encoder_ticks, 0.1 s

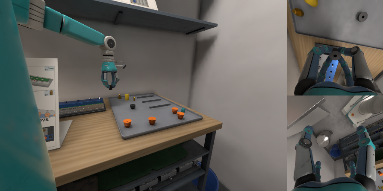R joints 85 54 -69 104 -83 92 158, 452 -180 1043, -1 0 -100, 0 100 0, 126, tips 0 -73 123, 72 0 123, 0 72 123, -72 0 123. L joints 76 101 -90 79 108 -77 120, 386 652 1012, 0 2 -100, 63 -78 -2, 24, tips 0 19 122, 19 0 122, 0 -18 122, -19 0 122. Torso joints 476. Base. Head 50 15. Camera 142 72 1117, 62 74 -26, 76 -64 0
3020,2657,1262,3226,1100,3099,3844,126,0,-73,123,72,0,123,0,72,123,-72,0,123,2909,3197,1026,2944,3276,1173,3412,24,0,19,122,19,0,122,0,-18,122,-19,0,122,476,0,0,2048,2616,2219

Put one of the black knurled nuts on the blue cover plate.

3019,2652,1259,3213,1098,3098,3836,126,0,-73,123,72,0,123,0,72,123,-72,0,123,2908,3186,1026,2933,3276,1172,3410,9,0,7,116,-1,0,112,0,2,112,2,0,112,476,-29,0,2048,2616,2219
